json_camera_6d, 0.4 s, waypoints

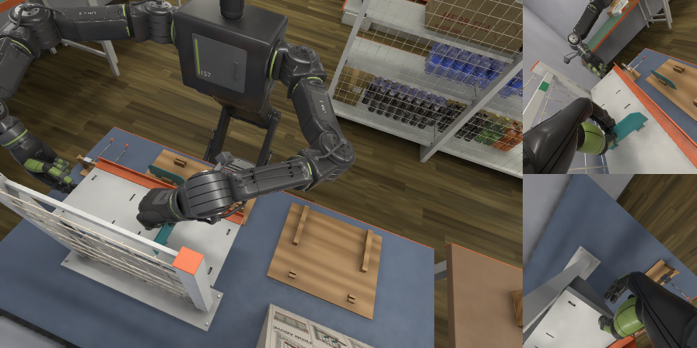R -488 27 691, 81 55 21, -48 40 78, 30, tips 15 24 124, 23 69 126, 6 69 126, -10 40 66, -22 40 59. L -205 103 601, -16 62 77, 92 37 -11, 0, tips 15 -40 124, 23 -53 125, 6 -53 125, -10 -42 56, -22 -42 51. Base. Camera 1632, 11 -55 -83
{"right": {"position": [-0.488, 0.027, 0.691], "rotation": [-0.342, 0.732, -0.589, -0.478, 0.404, 0.780], "gripper": 0.030, "thumb": [0.015, 0.024, 0.124], "index": [0.023, 0.069, 0.126], "middle": [0.006, 0.069, 0.126], "ring": [-0.010, 0.040, 0.066], "little": [-0.022, 0.040, 0.059]}, "left": {"position": [-0.205, 0.103, 0.601], "rotation": [0.352, -0.692, 0.630, 0.922, 0.371, -0.109], "gripper": 0.000, "thumb": [0.015, -0.040, 0.124], "index": [0.023, -0.053, 0.125], "middle": [0.006, -0.053, 0.125], "ring": [-0.010, -0.042, 0.056], "little": [-0.022, -0.042, 0.051]}, "base": [0.000, 0.000, 0.000]}

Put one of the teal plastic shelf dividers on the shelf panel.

{"right": {"position": [-0.488, 0.027, 0.691], "rotation": [-0.342, 0.732, -0.589, -0.479, 0.403, 0.780], "gripper": 0.030, "thumb": [0.015, 0.024, 0.124], "index": [0.023, 0.069, 0.126], "middle": [0.006, 0.070, 0.126], "ring": [-0.010, 0.040, 0.066], "little": [-0.021, 0.039, 0.059]}, "left": {"position": [-0.205, 0.109, 0.603], "rotation": [0.357, -0.682, 0.639, 0.917, 0.387, -0.099], "gripper": 0.000, "thumb": [0.017, -0.059, 0.117], "index": [0.021, -0.043, 0.121], "middle": [0.006, -0.044, 0.120], "ring": [-0.010, -0.042, 0.056], "little": [-0.021, -0.041, 0.051]}, "base": [0.000, 0.000, 0.000]}
